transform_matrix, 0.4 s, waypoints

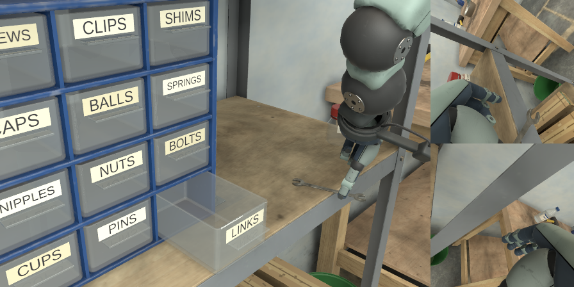R 528 93 222, 0 0 -100, 100 0 0, 81, tips 13 -10 103, 18 89 104, 3 90 105, -11 90 102. L 374 308 28, 11 18 -98, -86 51 -1, 59, tips 13 11 103, 13 -86 105, 5 -36 63, -8 -34 55. Camera -204 522 339, 91 -1 -40, 0 -100 1
right matrix: -0.001 1.000 -0.002 0.528 1.000 0.001 -0.002 0.093 -0.002 -0.002 -1.000 0.222; gripper: 0.081; thumb: 0.013 -0.010 0.103; index: 0.018 0.089 0.104; middle: 0.003 0.090 0.105; ring: -0.011 0.090 0.102
left matrix: -0.497 -0.861 0.113 0.374 -0.842 0.509 0.179 0.308 -0.212 -0.007 -0.977 0.028; gripper: 0.059; thumb: 0.013 0.011 0.103; index: 0.013 -0.086 0.105; middle: 0.005 -0.036 0.063; ring: -0.008 -0.034 0.055

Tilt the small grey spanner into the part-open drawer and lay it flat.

right matrix: -0.001 1.000 -0.001 0.529 1.000 0.001 -0.001 0.092 -0.001 -0.001 -1.000 0.222
left matrix: -0.504 -0.856 0.114 0.374 -0.838 0.517 0.177 0.308 -0.211 -0.006 -0.978 0.025; gripper: 0.036; thumb: 0.013 -0.008 0.104; index: 0.012 -0.073 0.105; middle: 0.005 -0.036 0.062; ring: -0.008 -0.033 0.055
